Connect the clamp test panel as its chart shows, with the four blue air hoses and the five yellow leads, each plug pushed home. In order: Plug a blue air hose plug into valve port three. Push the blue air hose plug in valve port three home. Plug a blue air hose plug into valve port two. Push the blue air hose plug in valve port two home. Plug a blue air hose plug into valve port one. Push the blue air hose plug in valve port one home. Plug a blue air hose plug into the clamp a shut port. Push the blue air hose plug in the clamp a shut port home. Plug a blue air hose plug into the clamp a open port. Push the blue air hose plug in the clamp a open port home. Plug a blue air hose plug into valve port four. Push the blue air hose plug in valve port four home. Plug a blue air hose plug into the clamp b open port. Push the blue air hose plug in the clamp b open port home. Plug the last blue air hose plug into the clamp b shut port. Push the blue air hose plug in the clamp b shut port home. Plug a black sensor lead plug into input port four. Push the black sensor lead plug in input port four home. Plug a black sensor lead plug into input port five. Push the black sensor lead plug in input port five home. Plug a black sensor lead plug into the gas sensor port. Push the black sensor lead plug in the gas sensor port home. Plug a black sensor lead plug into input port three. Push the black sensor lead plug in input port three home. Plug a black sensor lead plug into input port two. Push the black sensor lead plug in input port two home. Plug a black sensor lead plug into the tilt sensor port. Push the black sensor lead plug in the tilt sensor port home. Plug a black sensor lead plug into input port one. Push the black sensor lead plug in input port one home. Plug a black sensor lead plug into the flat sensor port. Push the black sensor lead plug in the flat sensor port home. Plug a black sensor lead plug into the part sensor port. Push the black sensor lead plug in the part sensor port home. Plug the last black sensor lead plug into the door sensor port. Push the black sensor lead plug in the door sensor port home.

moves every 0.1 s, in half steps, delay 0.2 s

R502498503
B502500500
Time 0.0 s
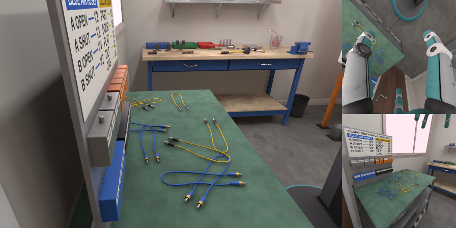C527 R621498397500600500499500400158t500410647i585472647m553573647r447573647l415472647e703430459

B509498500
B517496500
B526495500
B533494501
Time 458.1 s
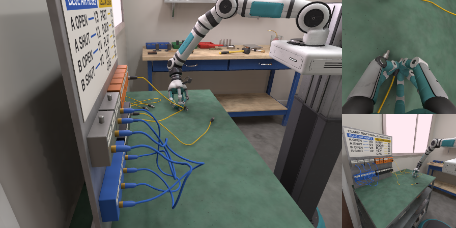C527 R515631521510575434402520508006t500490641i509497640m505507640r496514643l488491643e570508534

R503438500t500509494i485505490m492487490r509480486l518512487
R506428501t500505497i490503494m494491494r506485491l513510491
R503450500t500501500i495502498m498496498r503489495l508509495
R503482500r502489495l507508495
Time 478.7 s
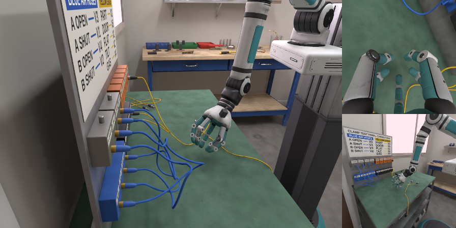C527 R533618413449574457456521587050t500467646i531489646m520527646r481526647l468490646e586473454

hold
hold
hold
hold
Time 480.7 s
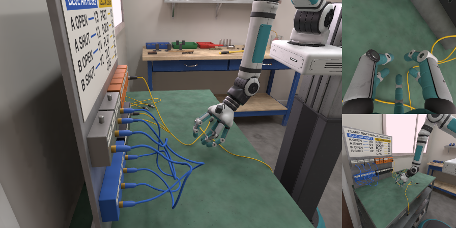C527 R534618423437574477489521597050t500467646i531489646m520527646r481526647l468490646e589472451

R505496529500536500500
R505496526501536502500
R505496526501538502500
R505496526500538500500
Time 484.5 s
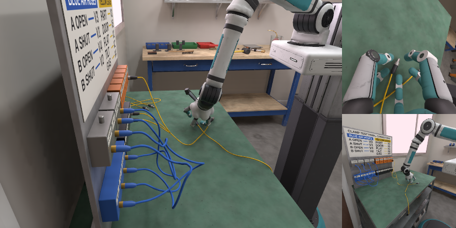C527 R535627481492574567597521488050t500467646i531489646m520527646r481526647l468490646e576486458

R501510504t500508500i492503500m495494500r505493500l507502500
R502510503500502500500t500511500i490503500m494492500r505491500l508503501
R502510503t500511500i489504500m493491500r505490500l509504501
R502508506t500511500i489504500m493491500r505490500l508504501
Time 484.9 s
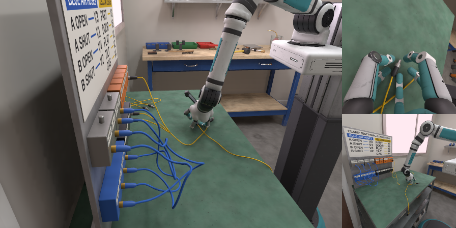C527 R535630482492574566597521488039t500473647i527491647m517523646r486522646l474490645e575489458

R504506505t500510500i489504500m493490500r504492500l508505501
R504504505t500504497i493502496m496494496r502494496l504504497
Rt500510491i484505487m491487487r508484487l515509488
Rt500516486i476508478m486480478r514475477l524513478
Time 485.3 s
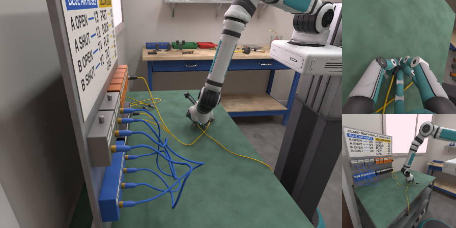C527 R535631482492574566597521488015t500486647i515495647m509513647r493515647l484491647e575490458

R502496503t500517487i477508479m486481480r514474476l526514477
R503478500t500516489i478507482m487482484r514473477l525514479
R503464500t500515490i479507483l524514480
R501470502
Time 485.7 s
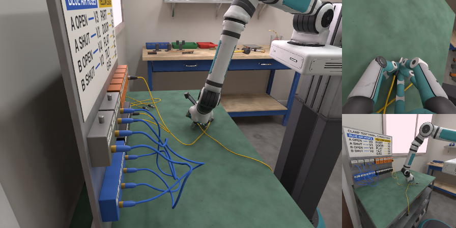C527 R535631482493574567597521488005t500491640i508497640m505507639r496514643l489491642e575490458

R501486502
R501494502
hold
hold
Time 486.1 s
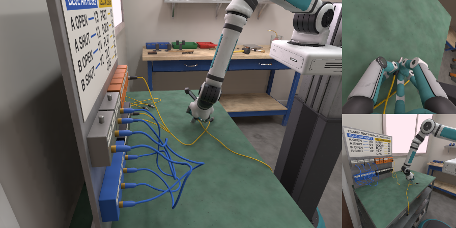C527 R535626482493574567597521488004t500491641i508497640m505507639r496513643l489491642e576486459

hold
R497498505500492500500
R491498507500484500500
R485498510500480500500
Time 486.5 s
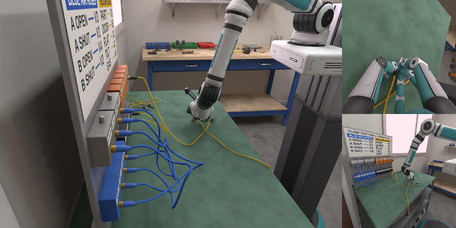C527 R535626482492574567597521488004t500491641i508497640m505507639r496513643l489491642e576486459

R482498509498478501500
R479498509498474501500
R476498511500472500500
R471496512500472500500
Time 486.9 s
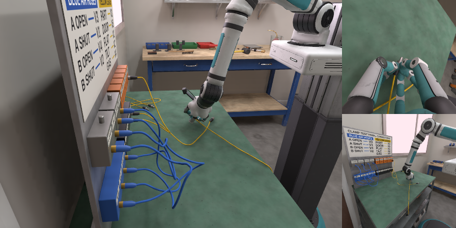C527 R531626484482574564598521504004t500491641i508497640m505507639r496513643l489491642e576484460

R469496512500472500500
R464496513500472500500
R461498515498472501500
R457496516500474503500
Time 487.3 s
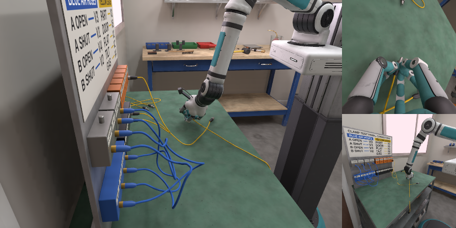C527 R524626486469574559595520524004t500491641i508497640m505507639r496513643l489491642e575483463

R453496514501478502500
R449496512500480500500
R446494512498482501500
R443494514498484501500
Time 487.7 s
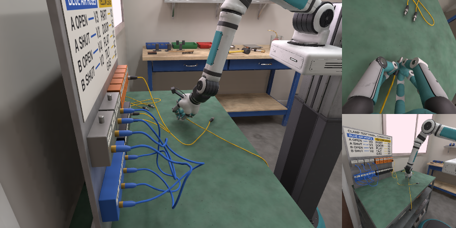C527 R513625488459574553589520541004t500491641i508497640m505507639r496513643l489491642e573483467

R443494514500486500500
R444494513500488500500
R446496512498488501500
R447496513500490503500
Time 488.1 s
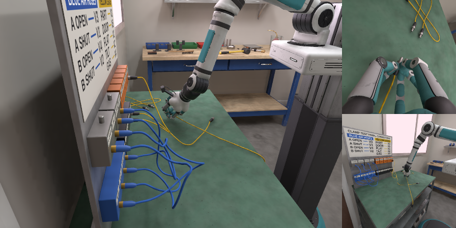C527 R500624490453574548584520551004t500491641i508497640m505507639r496513643l489491642e571485473

R449496512501492502500
R447496511500492500500
R449498512498492501500
R453498511498494501500
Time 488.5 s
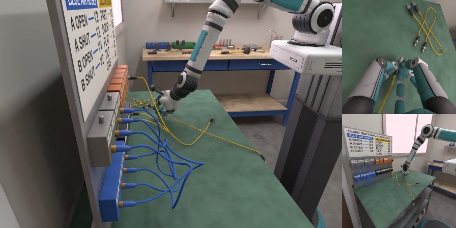C527 R488624492450574544580520557004t500491641i508497640m505507639r496513643l489491642e569488476

R456498512500494500500
R455496510
R456498509498496501500
R463498508498494501500
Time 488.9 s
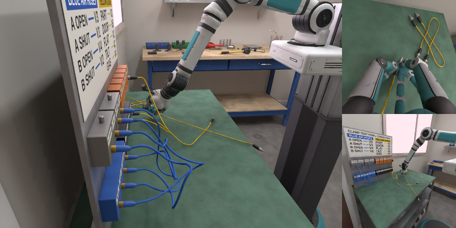C527 R477624494448574542577520560004t500491641i508497640m505507639r496513643l489491642e567492480

R468496507
R469496506501496502500
R474496505501496502500
R487498503
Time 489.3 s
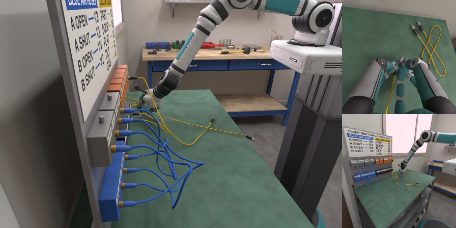C527 R469624496446574540575521563004t500492641i508497640m505507639r496513643l489491642e565497482

R496498501498498501500
hold
hold
R502496503
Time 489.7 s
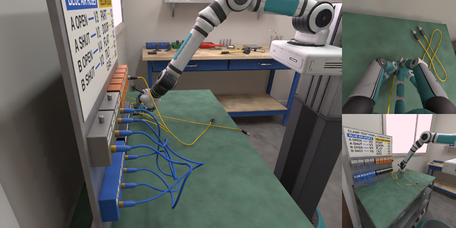C527 R466624496445574539574521564004t500492641i508497640m505507639r496513643l489491642e564499482

hold
hold
hold
hold
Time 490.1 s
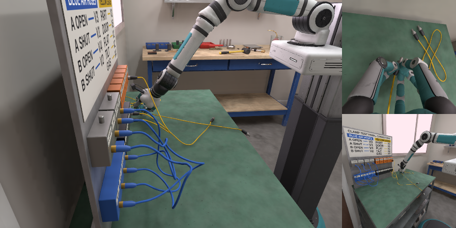C527 R466624496445574539574521564004t500492641i508497640m505507639r496513643l489491642e564499483

R510488510500498500500
R518478519500496500500
R522470528500494500500
R525468531500492500500
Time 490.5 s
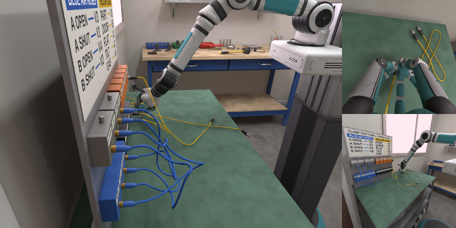C527 R467622497445574538573521565004t500492641i508497640m505507639r496513643l489491642e565497483

R524464534500490500500
R524462537499490498500
R524464540499490498500
R523466546500490500500
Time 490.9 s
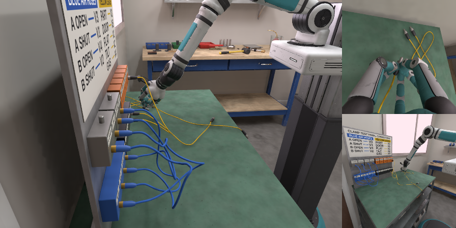C527 R471616504442574535569521570004t500492641i508497640m505507639r496513643l489491642e567488487

R521466550500492500500
R516466553
R514464557500498500500
R514462560
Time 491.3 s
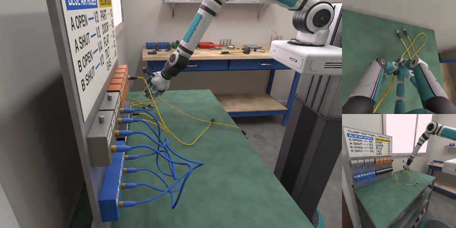C527 R476608513441574531564521574004t500492641i508497640m505507639r496513643l489491642e570478494

R511462563
R509466564
R509472564500502500500
R507476563500504500500
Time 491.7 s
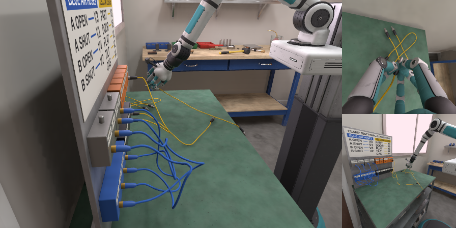C527 R478600526440574530564521574004t500492641i508497640m505507639r496513643l489491642e574472502

R504484563
R502486562
R500488558
R498488552
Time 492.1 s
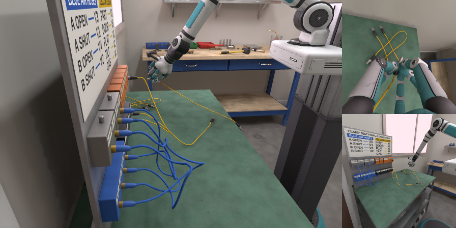C527 R478596540441574531565521573004t500492641i508497640m505507639r496513643l489491642e577469509

R497492548
R497494545
R496498541
R497498532
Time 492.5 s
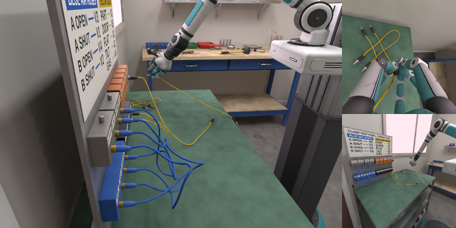C527 R477595551441574531565521573004t500492641i508497640m505507639r496513643l489491642e578469515

R500498520
hold
hold
hold
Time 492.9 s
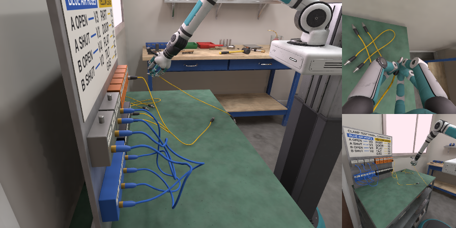C527 R477595557441574531565521573004t500492641i508497640m505507639r496513643l489491642e578470518

hold
hold
hold
hold
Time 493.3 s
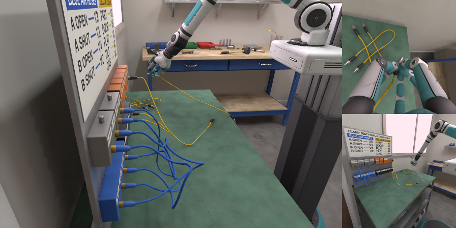C527 R477594557441574531565521573004t500492641i508497640m505507639r496513643l489491642e578470518

hold
hold
R502498499
hold
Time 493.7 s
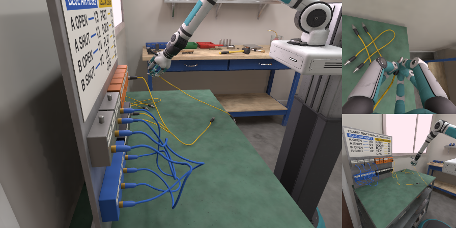C527 R477594557441574531565521573004t500492641i508497640m505507639r496513643l489491642e578470518

hold
hold
R494490502502498503500
R483482501505498506500
R476476501505500509500
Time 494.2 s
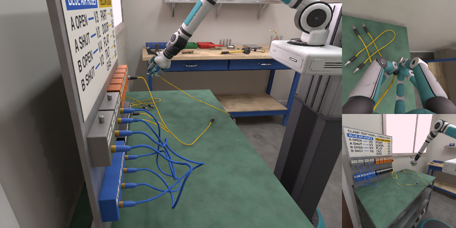C527 R476594557441574531565521573004t500492641i508497640m505507639r496513643l489491642e578470518

R473474501506500511500
R470472501507498512500
R467468500505498513500
R467464500505498513500
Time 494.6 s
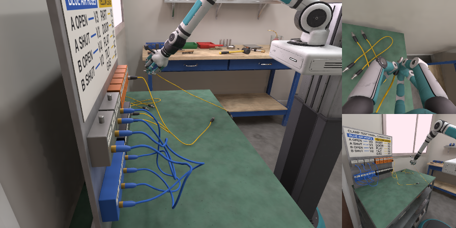C527 R471590557436570533563522574004t500492641i508497640m505507639r496513643l489491642e577471517

R466460502507498512500
R463458501507498512500
R463460501507500512500
R463460501506500511500
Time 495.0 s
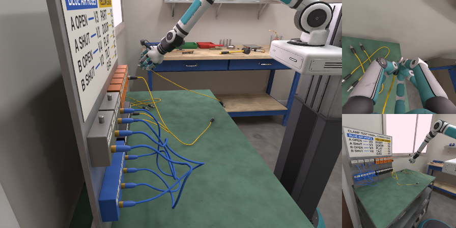C527 R463582557430562536560524577004t500492641i508497640m505507639r496513643l489491642e577471516

R464460500503500510500
R468460502505500509500
R472462504503500508500
R474464503503500508500
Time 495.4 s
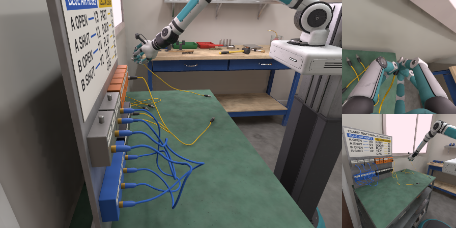C527 R454574557425554538558526578004t500492641i508497640m505507639r496513643l489491642e576472515

R476464501503500508500
R483470501502500506500
R487474500502500506500
R493484501
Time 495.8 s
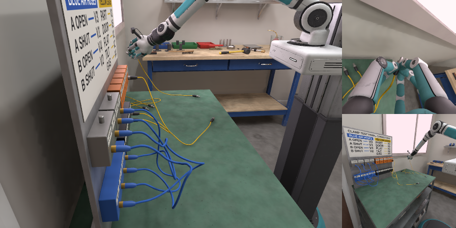C527 R448566558422549539556527578004t500492641i508497640m505507639r496513643l489491642e575473515

hold
hold
hold
hold
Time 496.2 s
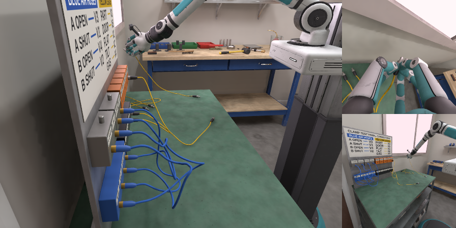C527 R445563558421547540556527578004t500492641i508497640m505507639r496513643l489491642e575473514

hold
hold
hold
R526494475500498497500
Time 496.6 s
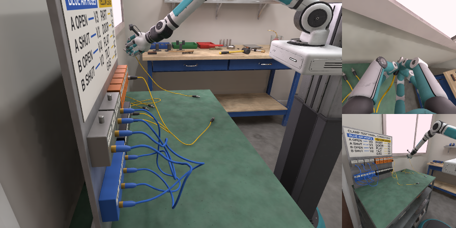C527 R446563558421547540556527578004t500492641i508497640m505507639r496513643l489491642e575473514

R549492446500496497500
R561488429499494496500
R565488427499494496500
R566490425499494496500
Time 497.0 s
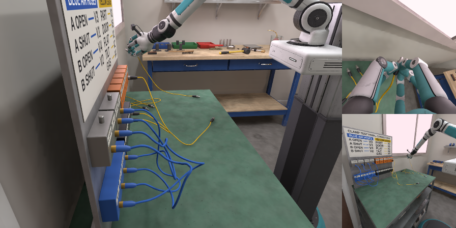C527 R450562552421548538555527579004t500492641i508497640m505507639r496513643l489491642e578468512

R568494424498494494500
R566492423498494494500
R566492423498494494500
R565494421499492493500
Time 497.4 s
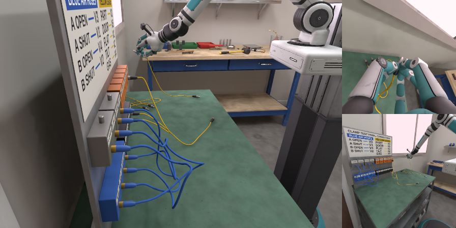C527 R464561535421551534552525582004t500492641i508497640m505507639r496513643l489491642e586456505

R564496422499492493500
R561502422497492492500
R558508422497492492500
R555512421498490491500
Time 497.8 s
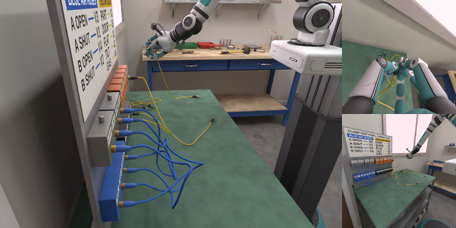C527 R478559518421554530548523585004t500492641i508497640m505507639r496513643l489491642e594448498

R552512421498490491500
R552512421498492494500
R552514421498492494500
R551518422497490492500
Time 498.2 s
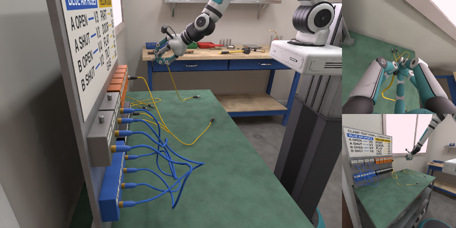C527 R490562500423559523544522587004t500492641i508497640m505507639r496513643l489491642e600444492

R551520422498490491500
R551522422498490491500
R550522421497490492500
R550524421497490492500
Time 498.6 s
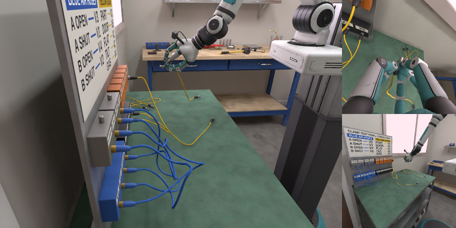C527 R501566482425564518539521590004t500492641i508497640m505507639r496513643l489491642e604442485

R550528421498492494500
R552532424499492493500
R553536425498490491500
R553536425497490492500
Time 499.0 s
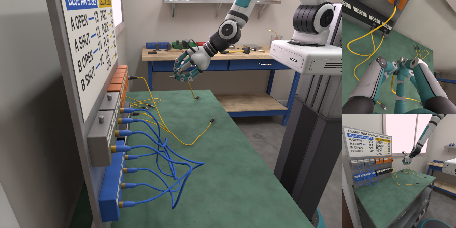C527 R512572464427568512534520592004t500492641i508497640m505507639r496513643l489491642e606442478

R552536424498492494500
R545538421498492494500
R538538419498492494500
R526540416498492494500
